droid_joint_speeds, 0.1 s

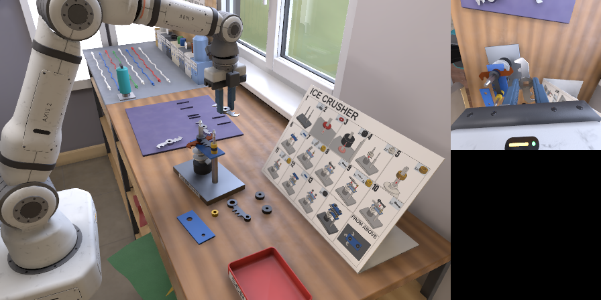R joints -16 21 87 0 71 -88, 581 152 208, 0 0 -100, 97 25 0, 27. Torso joints 405. Camera 266 -694 643, 29 79 -54, 94 -35 0

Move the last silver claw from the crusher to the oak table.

[0.00, 0.47, -0.25, 0.00, -0.22, 0.00, 1.00, 0.000]
